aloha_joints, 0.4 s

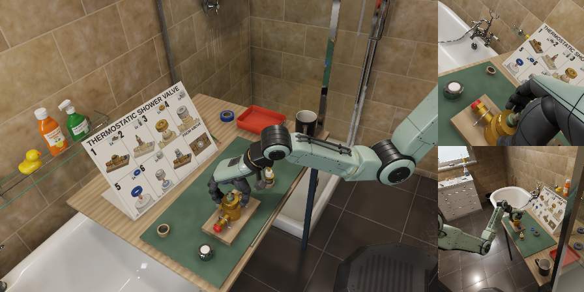R joints -31 23 96 -16 -84 25, 640 291 922, 0 1 -100, 100 5 0, 52, tips 19 21 148, 31 91 150, 8 92 150, -14 48 80. Torso joints 669. Camera 342 872 1691, 36 -67 -65, -91 -41 -9
[-0.538, 0.395, 1.667, -0.276, -1.474, 0.431, 0.45, 0.019, 0.021, 0.148, 0.031, 0.091, 0.150, 0.008, 0.092, 0.150, -0.014, 0.048, 0.080, 0.669]

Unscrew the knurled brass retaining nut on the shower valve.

[-0.653, 0.521, 1.460, -0.609, -1.706, 1.052, 0.45, 0.019, 0.021, 0.148, 0.031, 0.091, 0.150, 0.008, 0.092, 0.150, -0.014, 0.048, 0.080, 0.669]
